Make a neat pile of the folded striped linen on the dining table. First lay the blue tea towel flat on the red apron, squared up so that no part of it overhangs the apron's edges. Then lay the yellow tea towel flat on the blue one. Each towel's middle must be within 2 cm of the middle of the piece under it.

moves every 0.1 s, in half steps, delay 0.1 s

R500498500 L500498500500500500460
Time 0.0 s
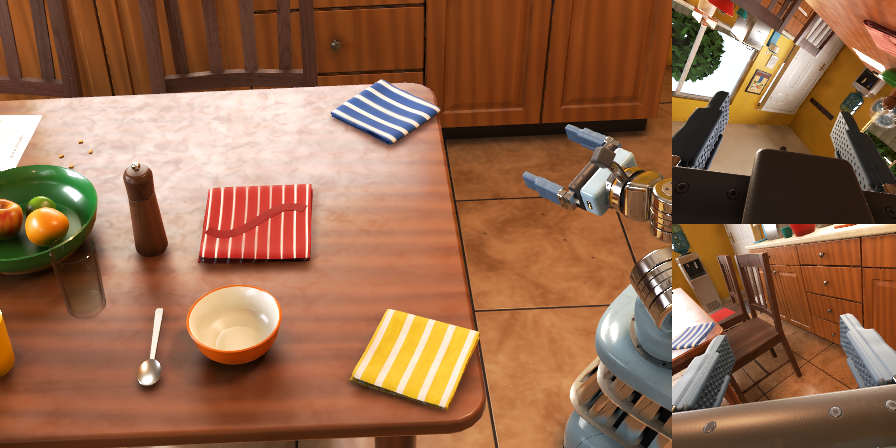C540 R668751716415507553553508584094e712757606 L574749580435513575433536435094e678750581

L490500514488504510460
L474506532466508524460
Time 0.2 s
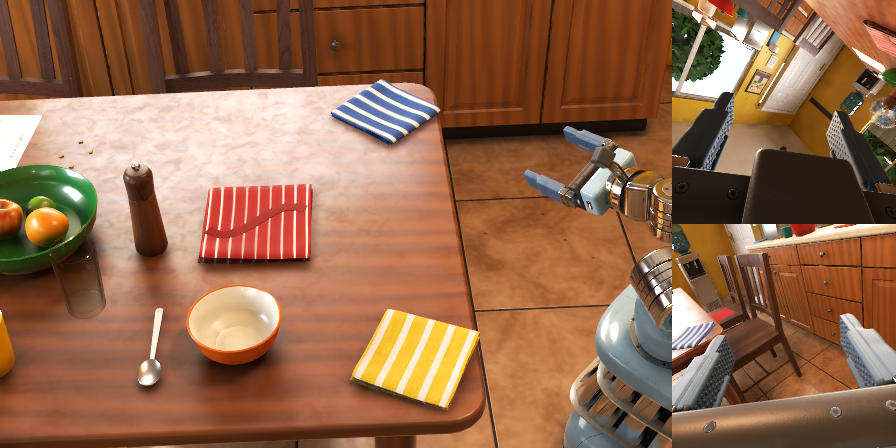C540 R668751716415507553553508584094e712757606 L574749581435513575432533435071e678750580

L458510552448514538460
L450512562438520548460
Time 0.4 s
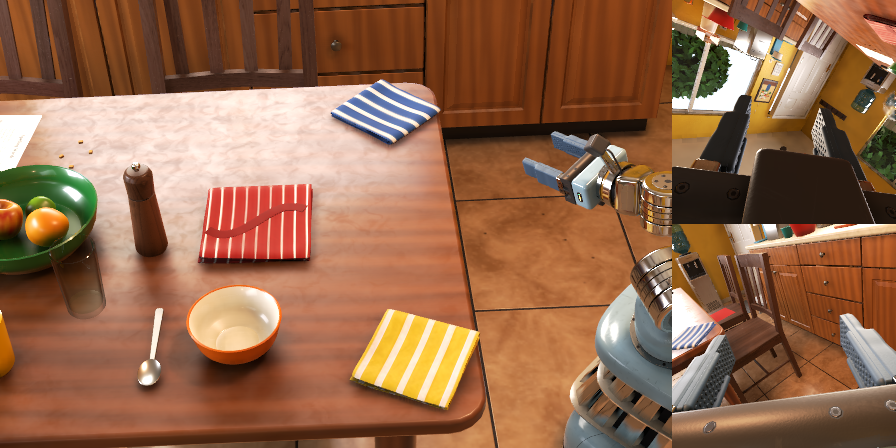C540 R668751716415507553553508584094e712757606 L570750586437519575426512434043e677749579

L446512568434524554460
L444514570432528556472e462484480
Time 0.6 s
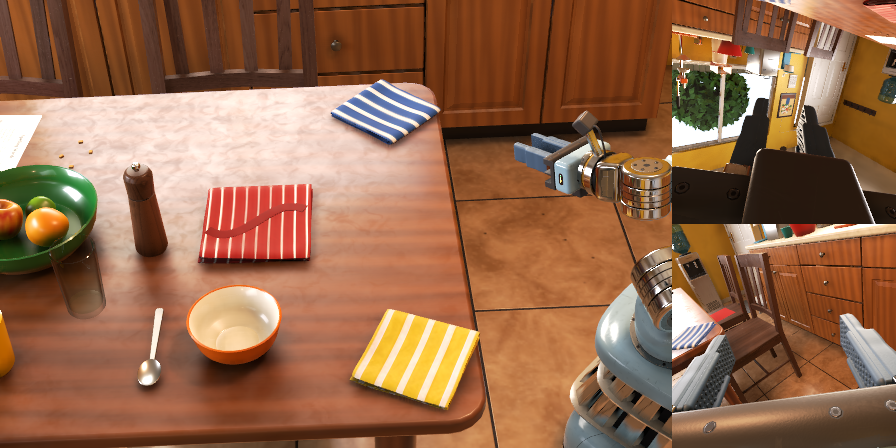C540 R668751716415507553553508584094e712757606 L564752593439525575421483441014e674748576

L444514568432530554500
L444514568432532554500
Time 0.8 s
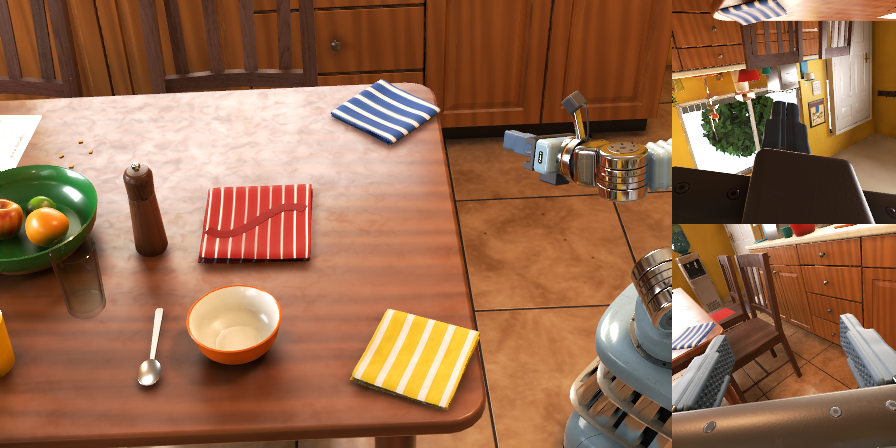C540 R668752716415507553553508584094e712757606 L558754600442532575421456457000e669746574

L446512568436536554500
L446512568436540554500
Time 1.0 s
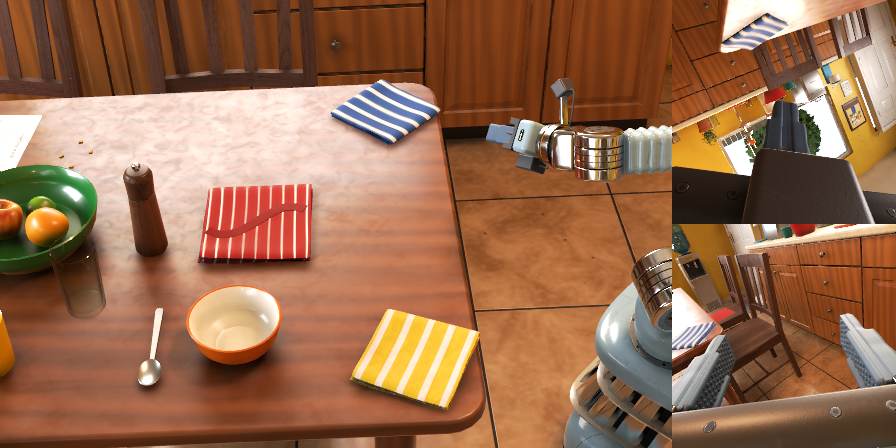C540 R668751716415507553553508584094e712757606 L552755607444538574428434480000e664744572

L444512568438542554500
L444512568438544556500
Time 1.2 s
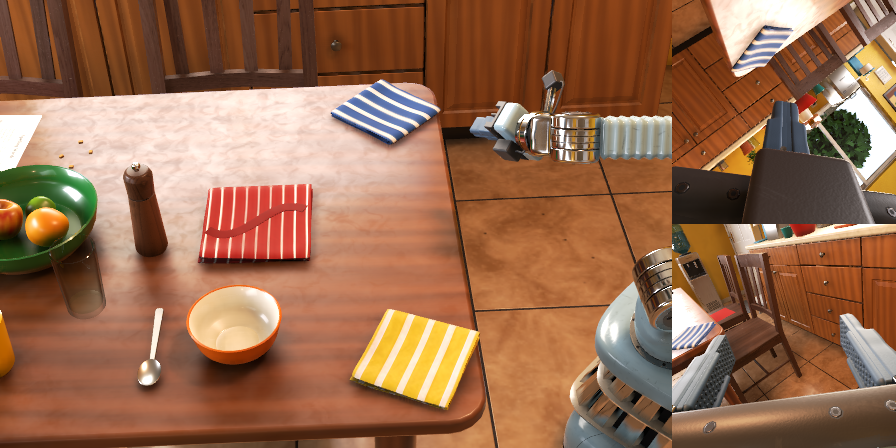C540 R668751716415507553553508584094e712757606 L547756614447545572440420506000e656742569

L446514568440546554500e422486492
L446516568442548554500e418488498
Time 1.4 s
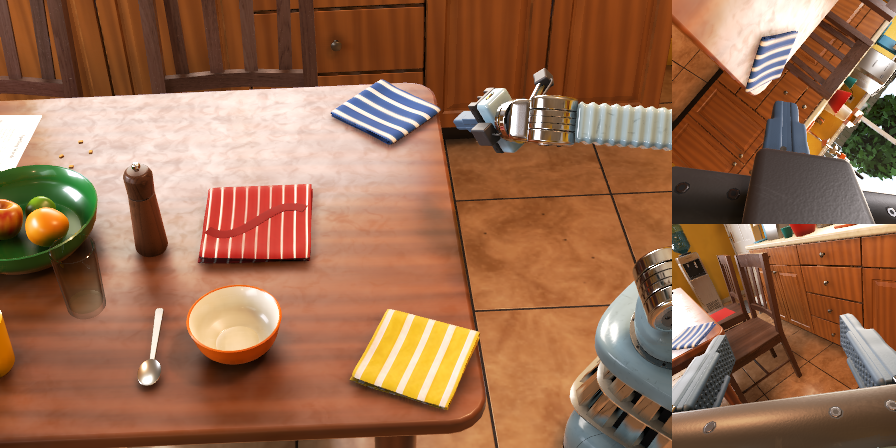C540 R668751716415507553553508584094e712757606 L541758621450550571459414532000e648741568

L444518570444550554500
L446518570446552554500
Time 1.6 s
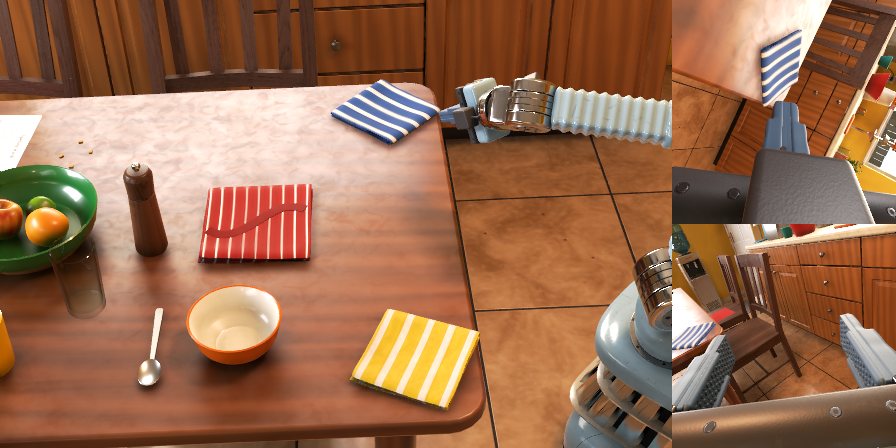C540 R668751716415507553553508584094e712757606 L535760628452555568483418554000e640740568

L446518572446554554500
L446520570448554554500
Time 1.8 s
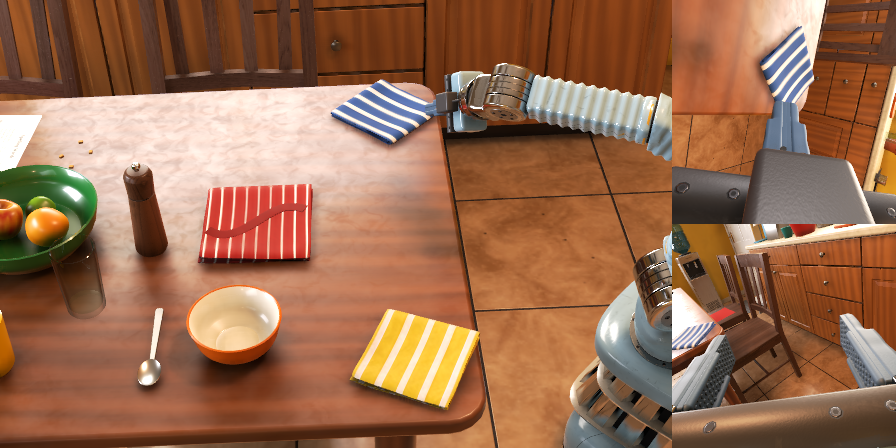C540 R668751716415507553553508584094e712757606 L530762635455560566509429570000e630740567

L444522572448556556500
L444524572448558556500
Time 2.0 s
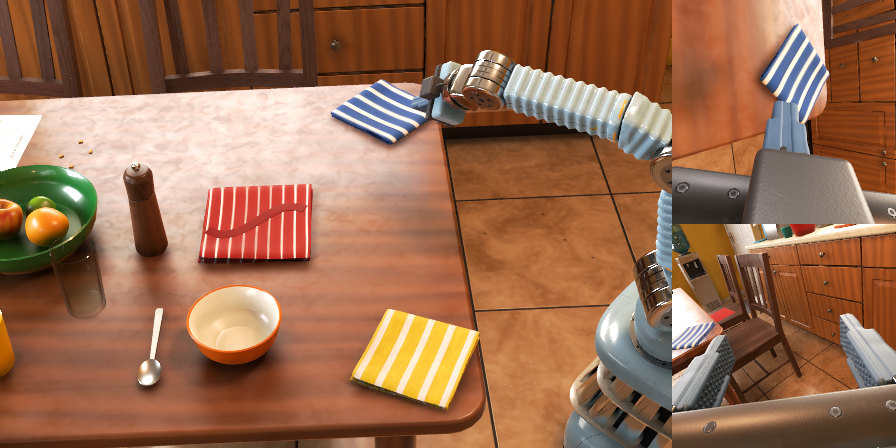C540 R668751716415507553553508584094e712757606 L524765642456563564536447577000e619741567

L446526574450560556500
L446530576450560556500
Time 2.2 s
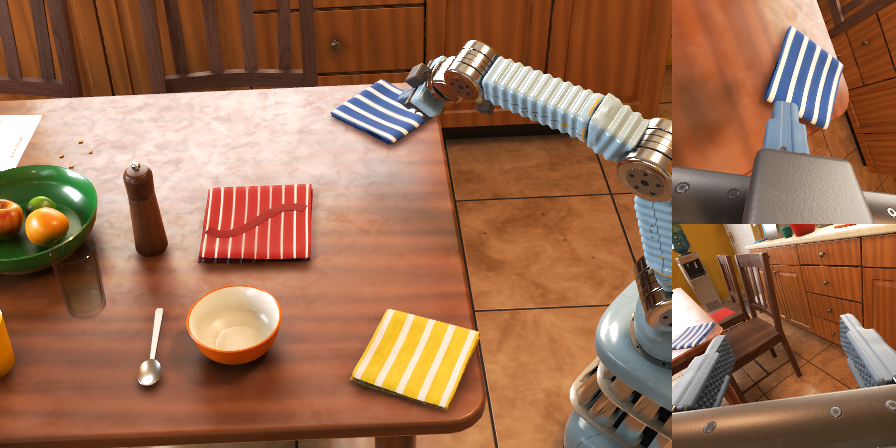C540 R668752716415507553553508584094e712757606 L518768650457566561560471574000e607744568

L446530576452558556500
L446534578452558558500
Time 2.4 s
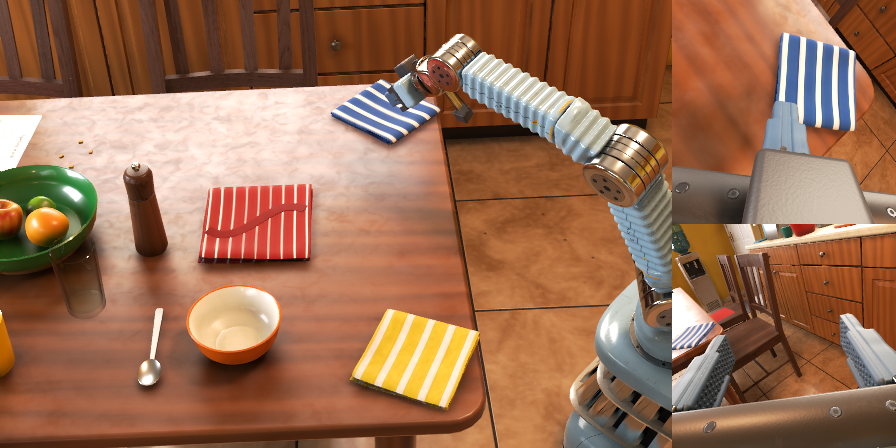C540 R668752716415507553553508584094e712757606 L512771657456568559578496563000e596748571

L446538580452558558500
L446540580452556558500
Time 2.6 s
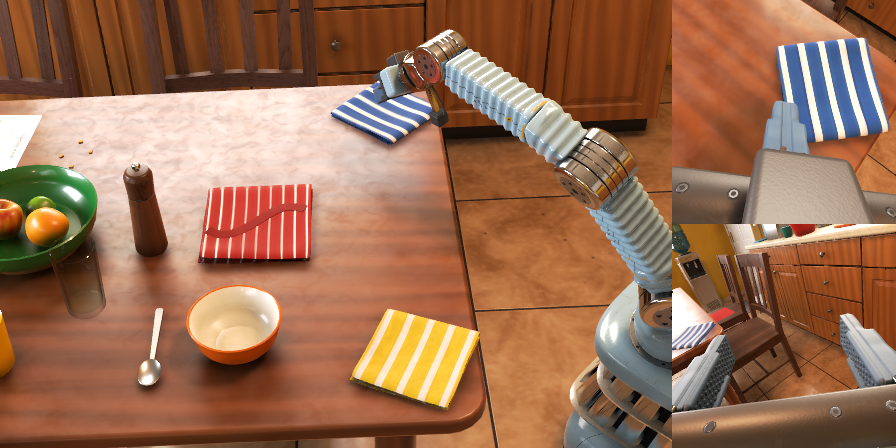C540 R668752716415507553553508584094e712757606 L507775665454569556587522544000e588753576

L446540580452556558500
L446540578450556558500
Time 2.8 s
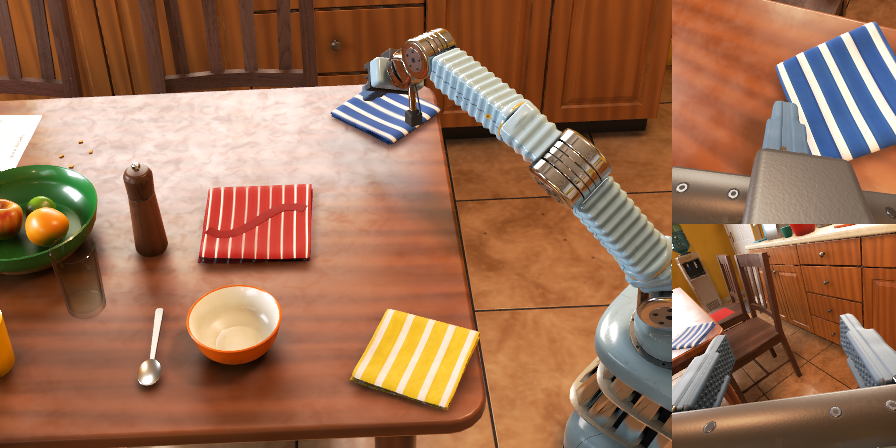C540 R668752716415507553553508584094e712757606 L501779674452569554587545520000e580758583

L446540578450558556500
L446540580448558554500
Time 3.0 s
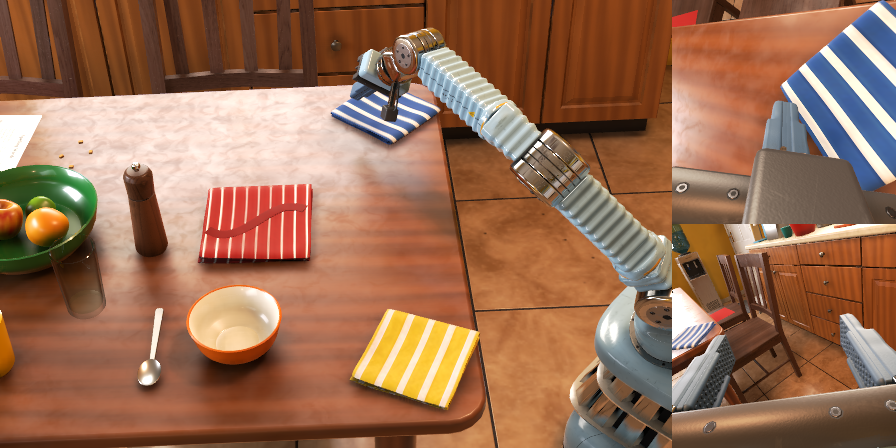C540 R668752716415507553553508584094e712757606 L495784682449569552577563493000e575764592

L454536568454548546500
L464528554462538538500
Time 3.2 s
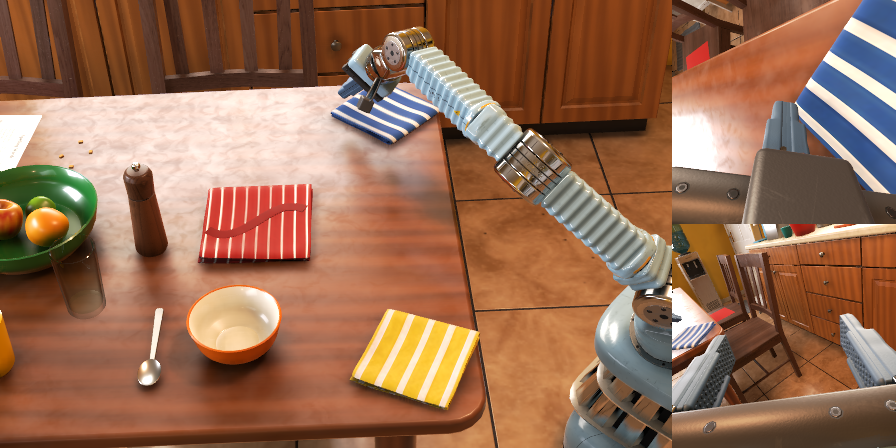C540 R668752716415507553553508584094e712757606 L490788689447569550563571468000e571770601

L478514532476524524500
L490504514490510512500
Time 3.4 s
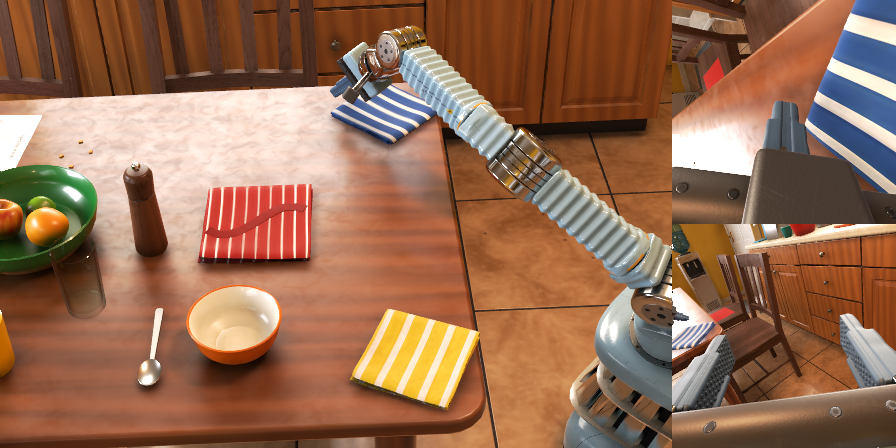C540 R668752716415507553553508584094e712757606 L487790693446569548553573455000e570773607

L500498502498502504500
hold
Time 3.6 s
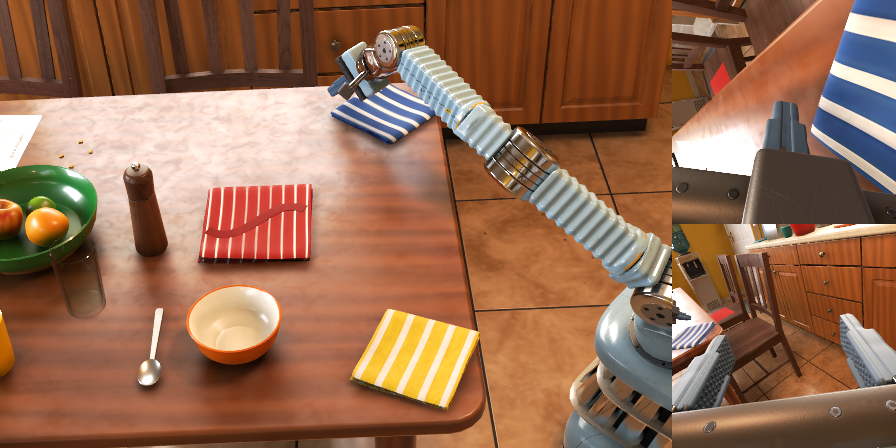C540 R668751716415507553553508584094e712757606 L487790693445568548551573454000e570774608

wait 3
L502494498
L502492498
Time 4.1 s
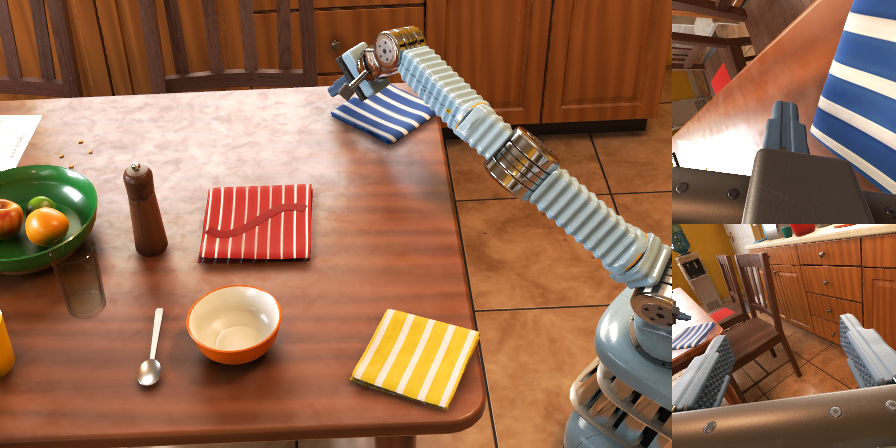C540 R668752716415507553553508584094e712757606 L487791693445568548551573454000e570773608

hold
L502494500
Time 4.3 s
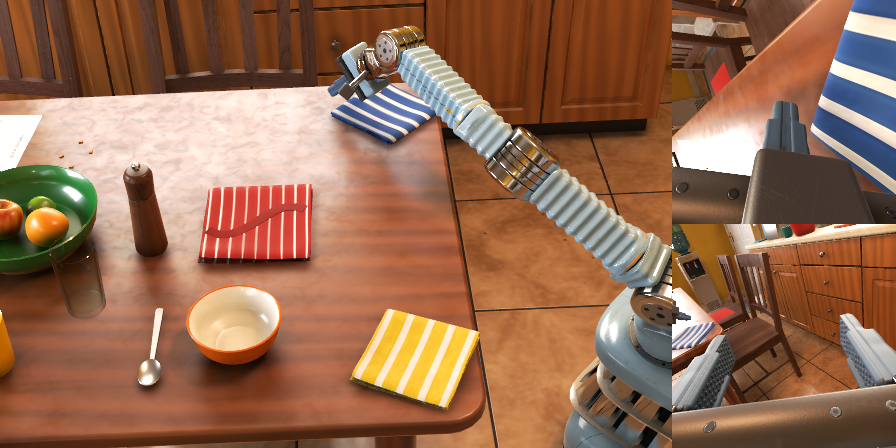C540 R668752716415507553553508584094e712757606 L487790693445568548551573454000e570773608

hold
hold
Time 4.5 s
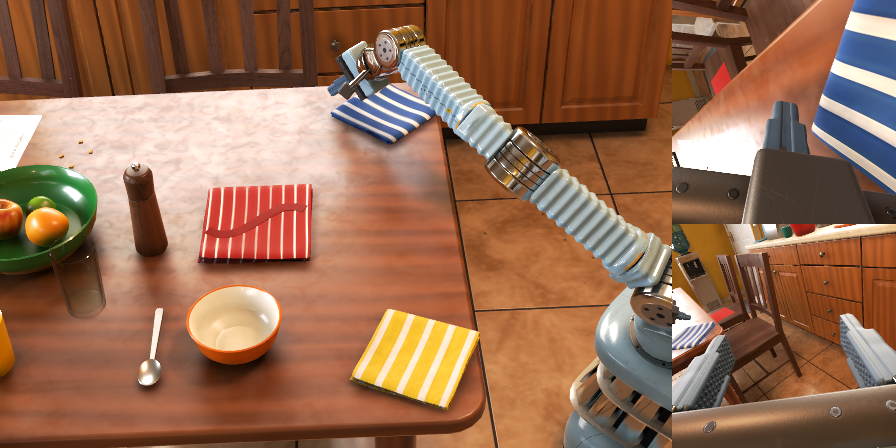C540 R668752716415507553553508584094e712757606 L487790693445568548551573454000e570773608

L502500520498500498500
L502508540496500496500
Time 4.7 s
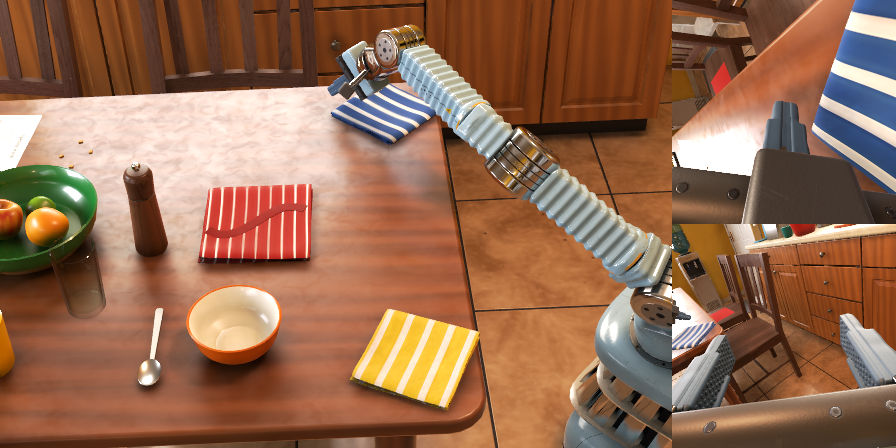C540 R668751716415507553553508584094e712757606 L487790694445569548551573454000e570774610

L504526548496500496500
L506538534498500498500
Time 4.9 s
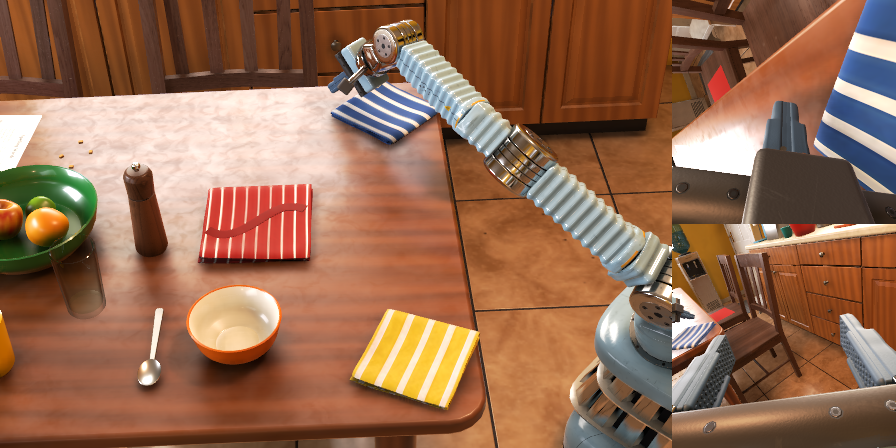C540 R668752716415507553553508584094e712757606 L487793700447571547553571453000e570779618

L514532506
L524518480500496500500
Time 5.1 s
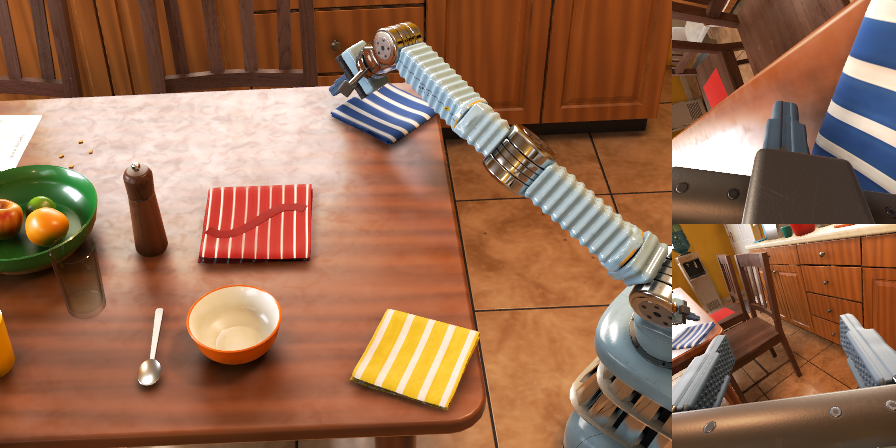C540 R668752716415507553553508584094e712757606 L488797701447571546553570453000e570778616

L528504460500486500500e502458436
R502498500 L526502454498476498500
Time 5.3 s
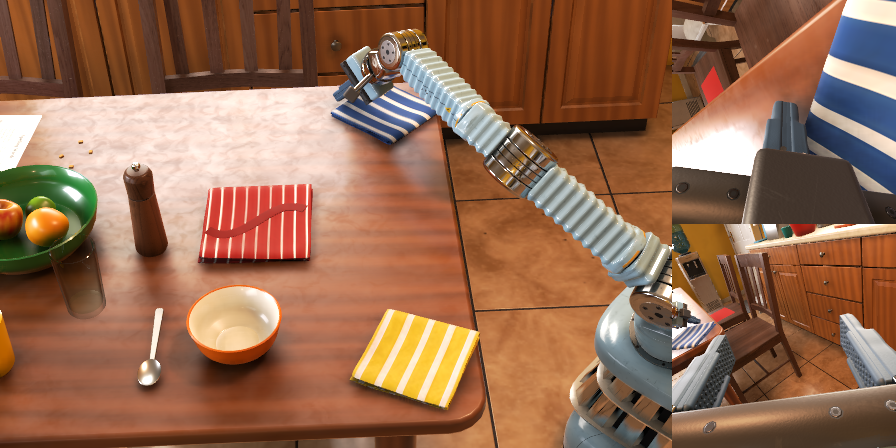C540 R668751716415507553553508584094e712757606 L491798697445571544555571455000e570774609

L524498452498468498500
L524500450498462498500
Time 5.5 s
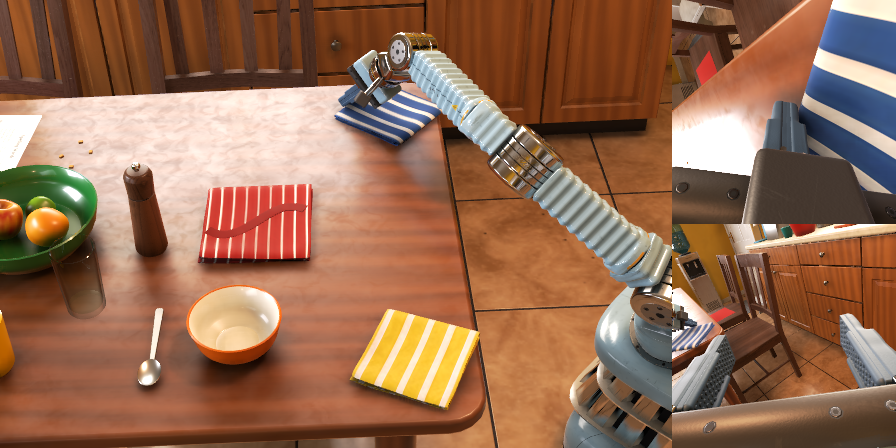C540 R668752716415507553553508584094e712757606 L493798693441571538559570461000e572770606

L524500452500462500500
L526500454500462500500
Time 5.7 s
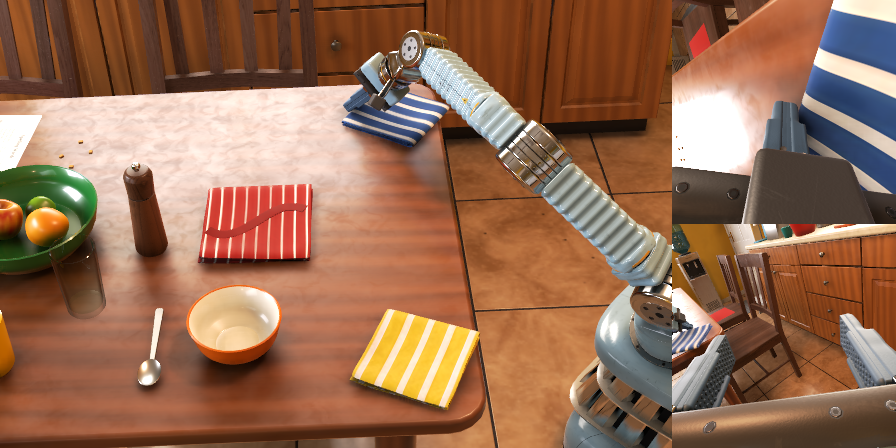C540 R668752716415507553553508584094e712757606 L495797688436571530564571469000e575765603

L530500456498462498500
L532500456498460498500
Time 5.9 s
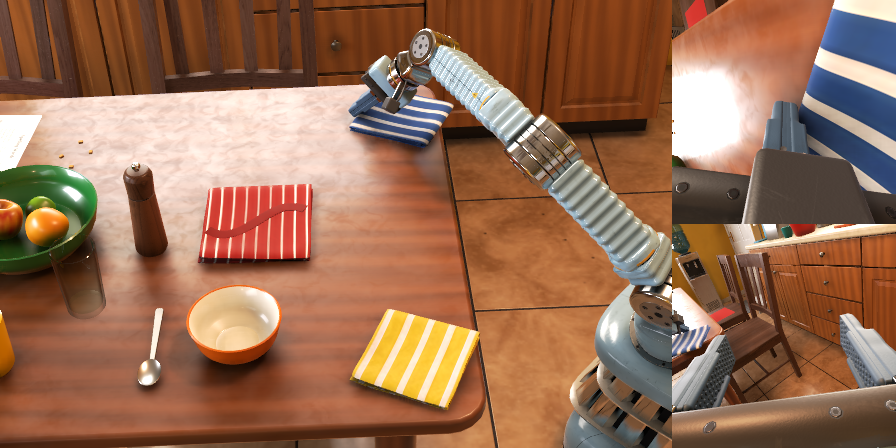C540 R668752716415507553553508584094e712757606 L498798684433571521567571478000e578763603

L536500460500460500500
L538500464500462500500
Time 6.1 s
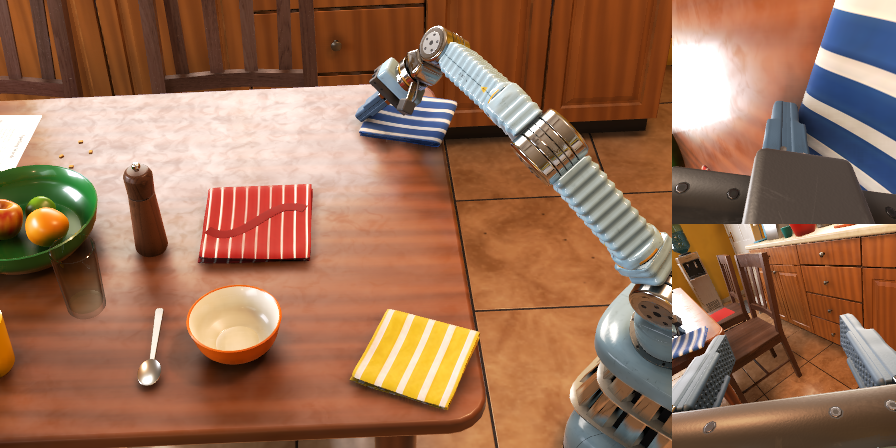C540 R668752716415507553553508584094e712757606 L501797680430571512569571487000e581760603

L536500468500466498500
L530496476498472498500
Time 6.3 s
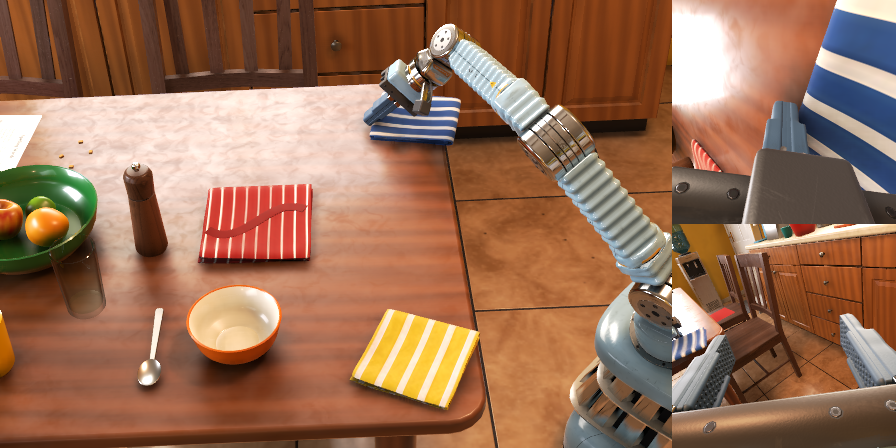C540 R668752716415507553553508584094e712757606 L505797676429571503570571496000e583759603

L516480486498484498500
L502462496
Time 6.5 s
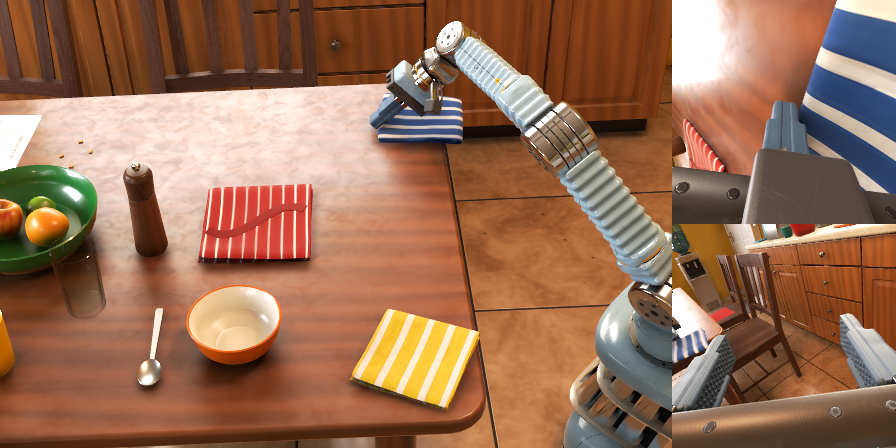C540 R668752716415507553553508584094e712757606 L507797675430571498571571501000e583758604

L498450498
L502452500
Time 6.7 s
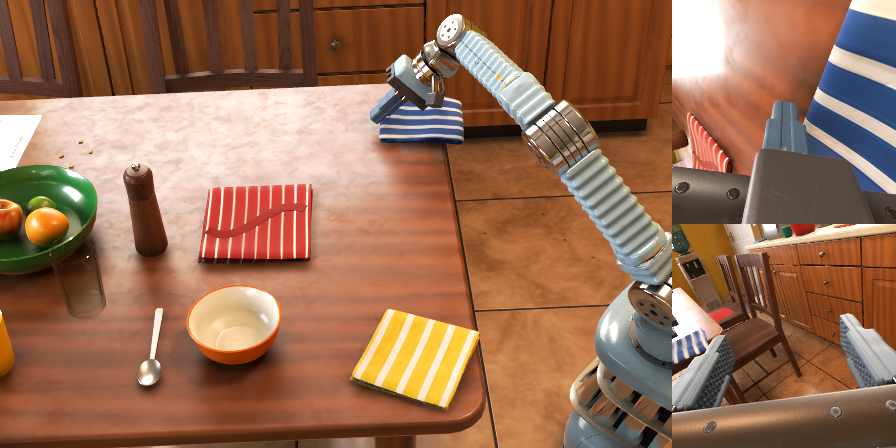C540 R668752716415507553553508584094e712757606 L506792674430571498571570501000e584758605

L504466500
hold
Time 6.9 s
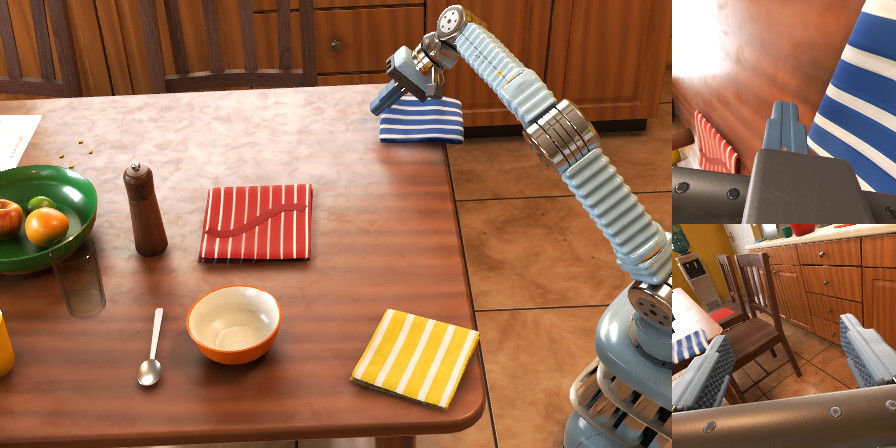C540 R668752716415507553553508584094e712757606 L507788674430571498571570501000e584758606

hold
hold
hold
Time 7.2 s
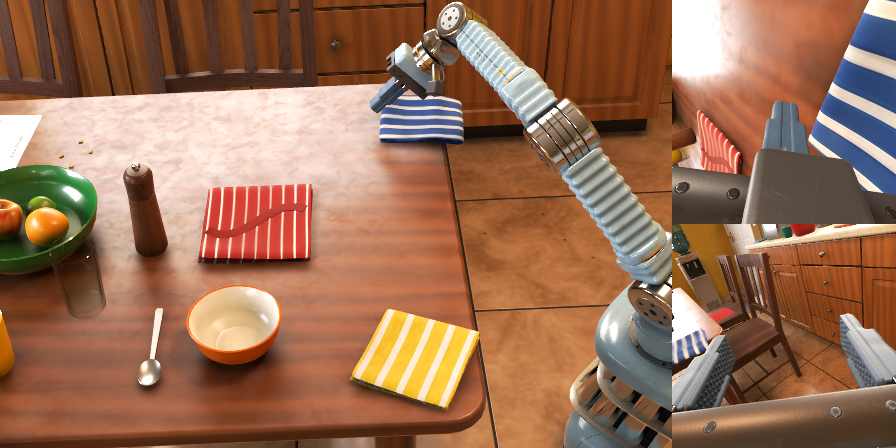C540 R668752716415507553553508584094e712757606 L507788674430571498571570501000e584758606

L540494502500498506540
L580490506500496514540e530472480
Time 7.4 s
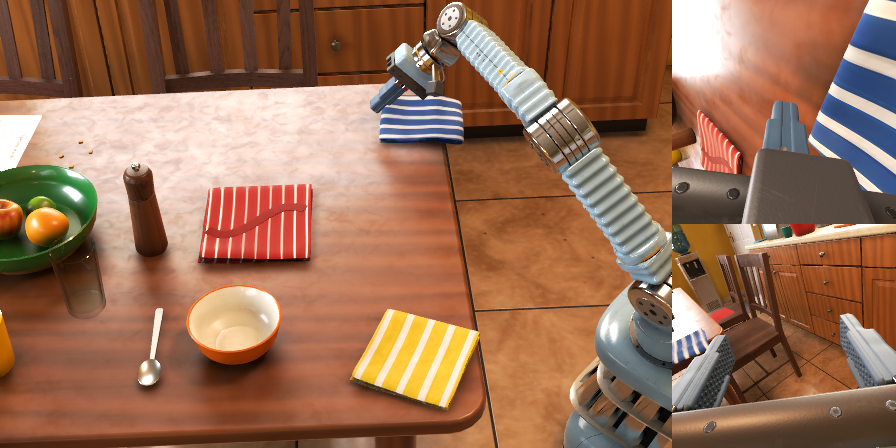C540 R668752716415507553553508584094e712757606 L509788675429571497571571501001e585757605

L608484508498494520540e540466480
L612488508498494520534e540472490
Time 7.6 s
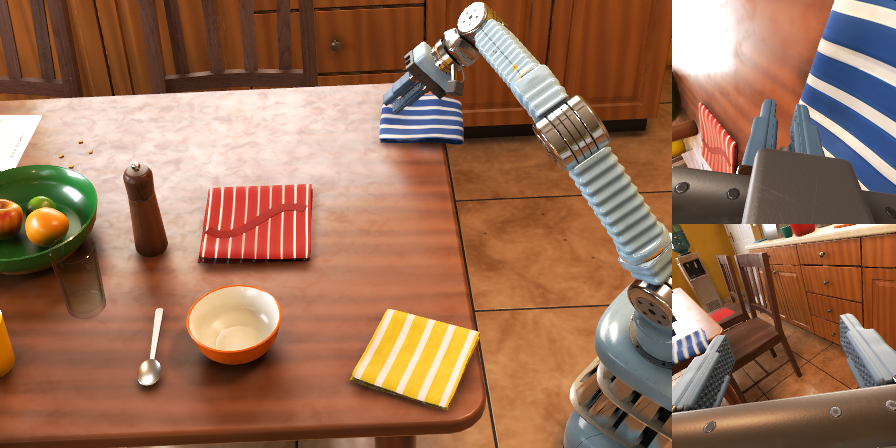C540 R668751716415507553553508584094e712757606 L519787675424565496565576502030e589754603

L618490508498494522500e540476498
L618494508496492522500
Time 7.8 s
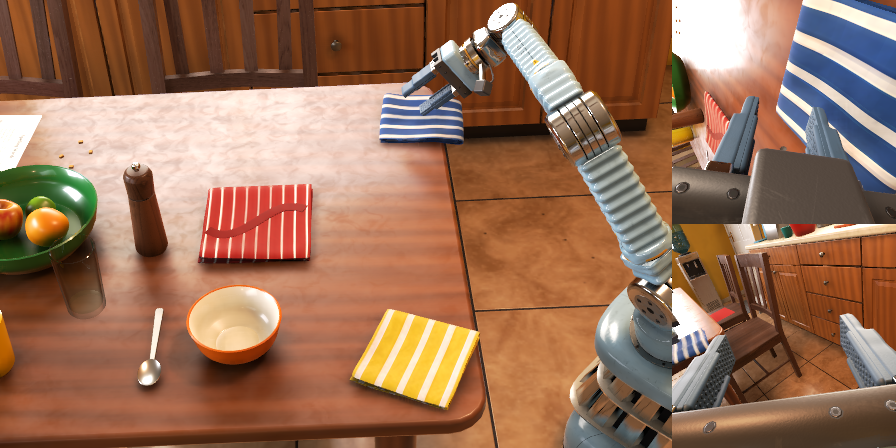C540 R668752716415507553553508584094e712757606 L531786677420559494559581503050e594751602

L614502508496492526500
L604516508496492530500
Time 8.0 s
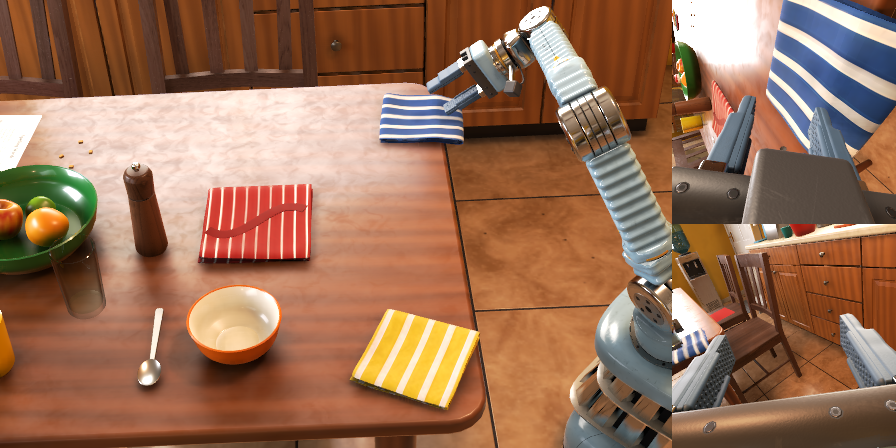C540 R668752716415507553553508584094e712757606 L543787677415552491552585503050e597750603

L576540504494494536500
L542558502492494536500
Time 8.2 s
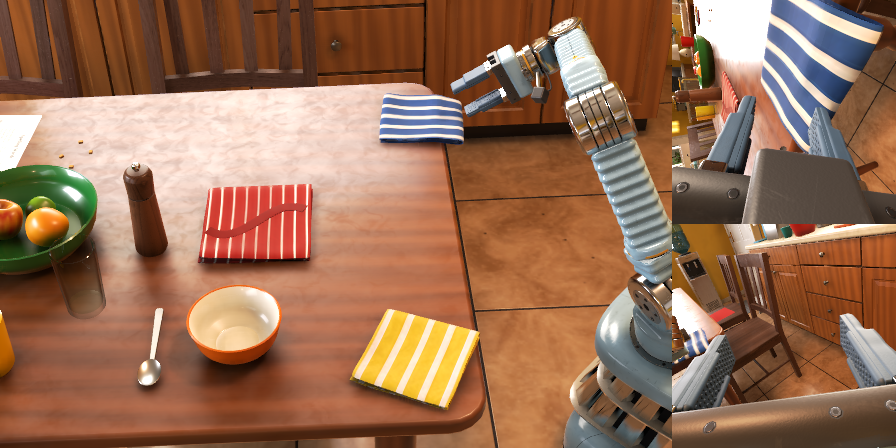C540 R668752716415507553553508584094e712757606 L551790678410541488541591503050e599749607

L504560502492494534500
L474544502494496528500
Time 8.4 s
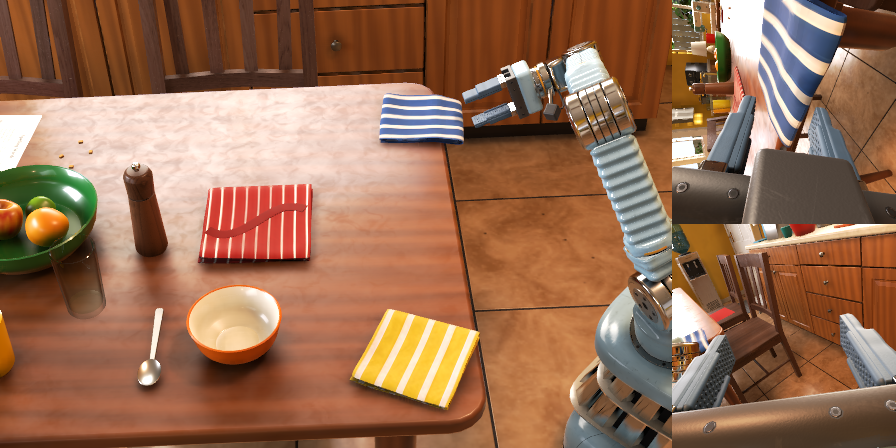C540 R668752716415507553553508584094e712757606 L552797678405529485529596500050e599752613

L454522500496496518500
L450502500498498508500
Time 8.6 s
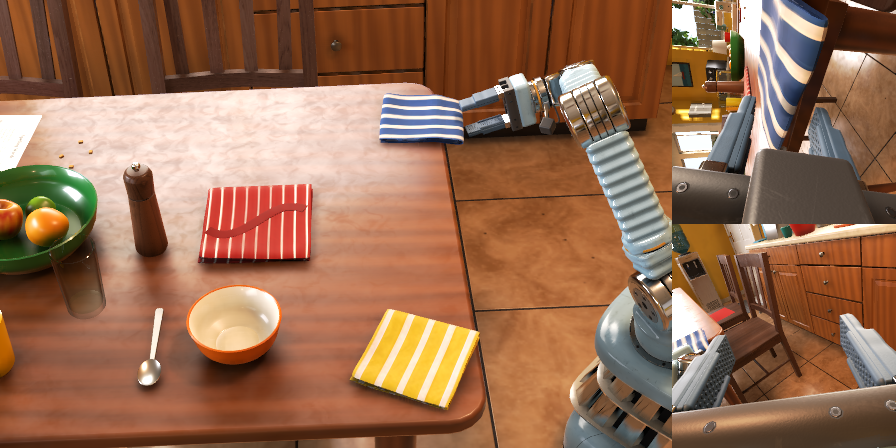C540 R668752717415507553553508584094e712757606 L548800679404521484522598499050e597754616

L464484500
L482478500
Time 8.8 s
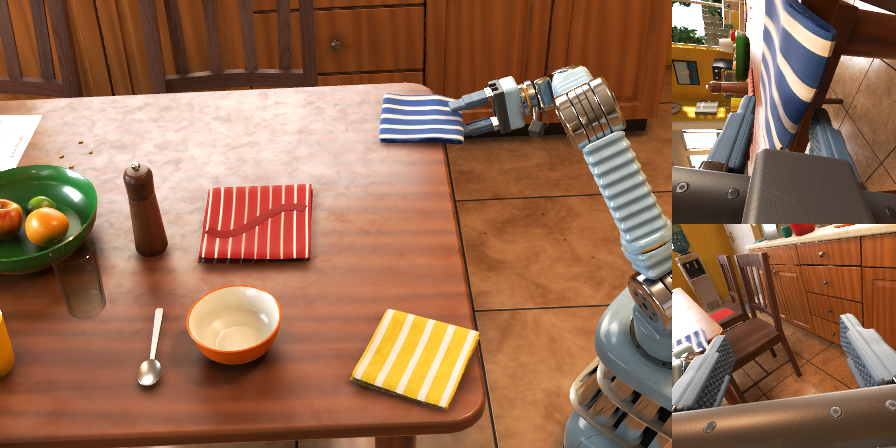C540 R668752716415507553553508584094e712757606 L543799679404520483521598499050e596754616

L496480500
hold
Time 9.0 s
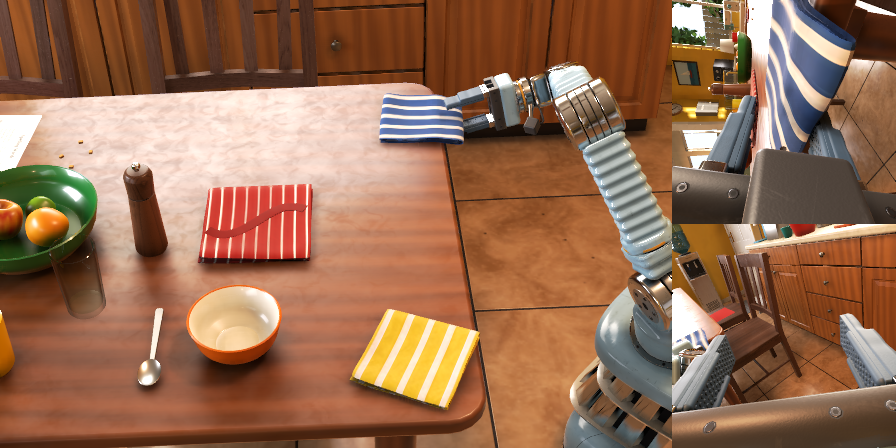C540 R668752716415507553553508584094e712757606 L543797679404521483521598499050e596754615

hold
hold
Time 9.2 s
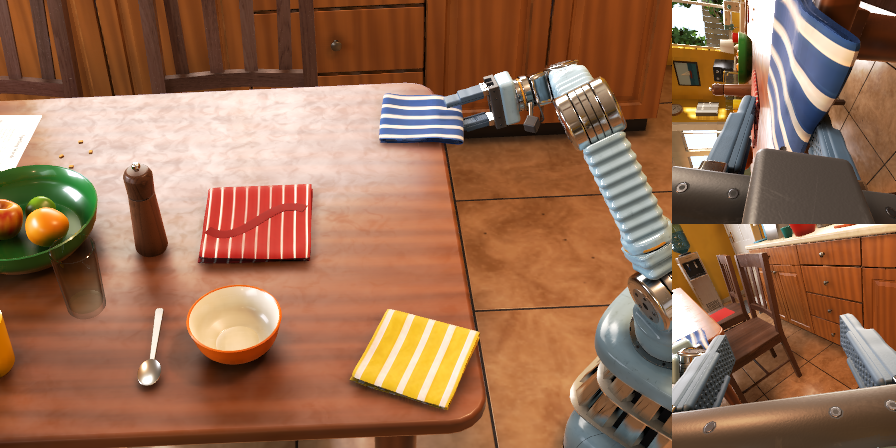C540 R668752716415507553553508584094e712757606 L543797679404521483521598499050e596754615

L502498498502500500460
L502498498502500500460
L500496498500500500460
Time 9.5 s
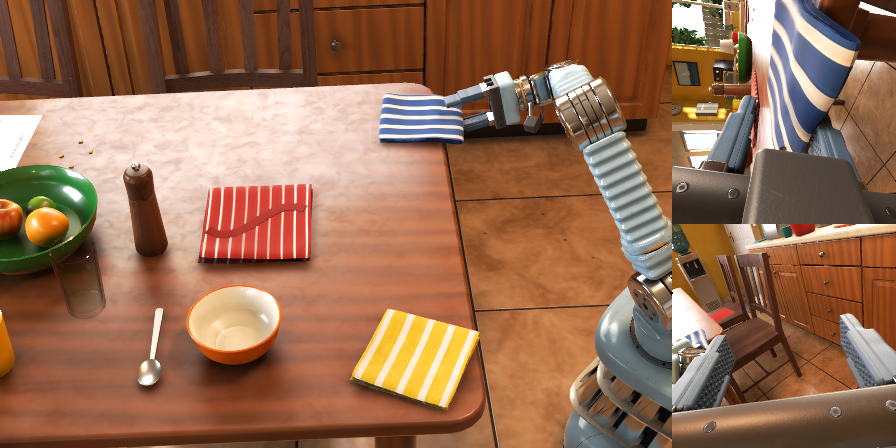C540 R668752716415507553553508584094e712757606 L543797679404521484521598500040e597754615

L500496498500500500467
hold
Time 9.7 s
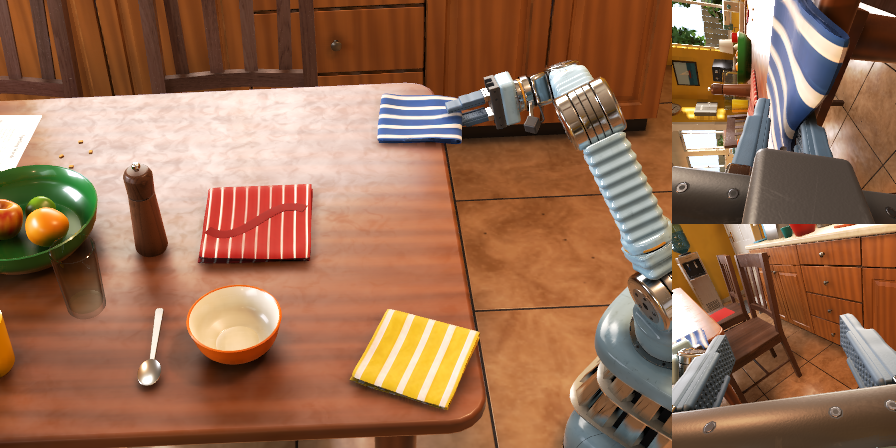C540 R668752716415507553553508584094e712757606 L543797679404521484521598499016e597754615

hold
L502484500
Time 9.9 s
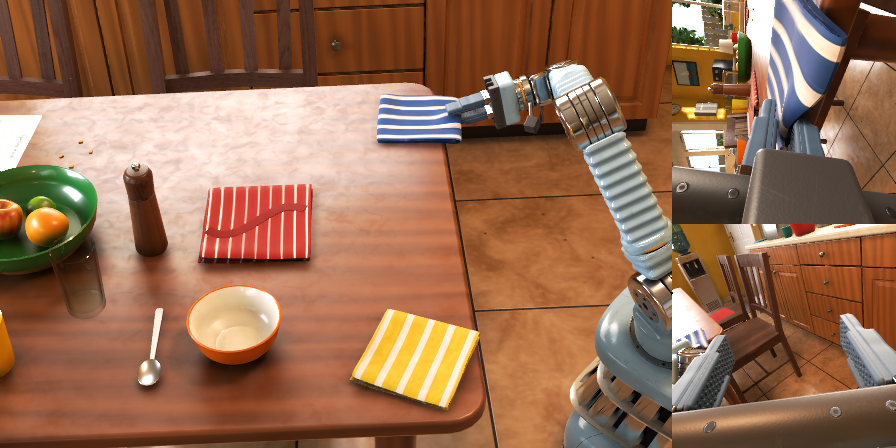C540 R668752716415507553553508584094e712757606 L543797679404521484521598500016e597754615

L502460500
L502430500
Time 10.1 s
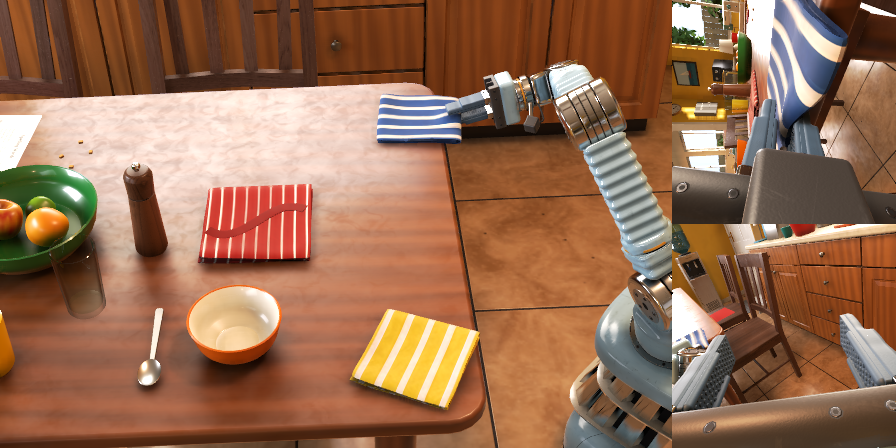C540 R668752716415507553553508584094e712757606 L543795679404521484521598499016e597753614

L500410498500500502500
L496400496
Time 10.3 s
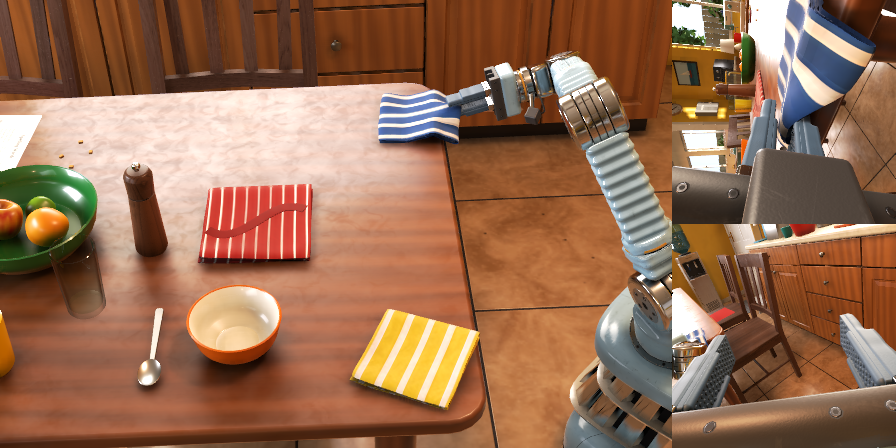C540 R668752716415507553553508584094e712757606 L543788679404521484522598499016e599751612

L486398490
L468406476500498502500
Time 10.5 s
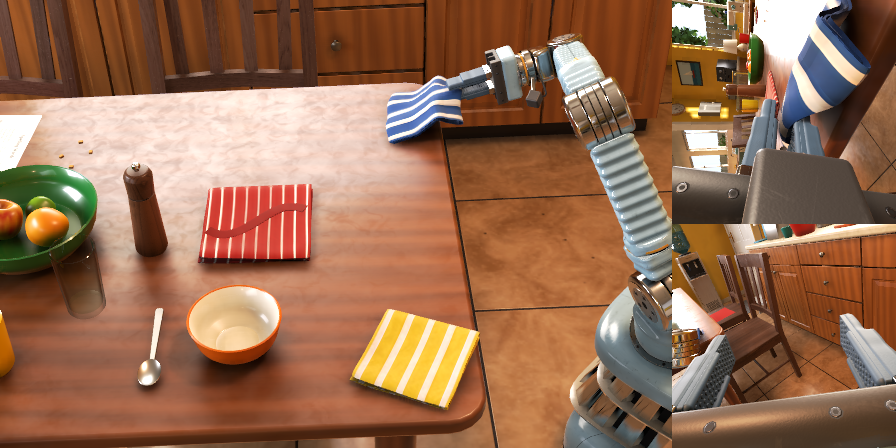C540 R668752716415507553553508584094e712757606 L542778678404521483521598499016e600750609

L446420460
L426440448
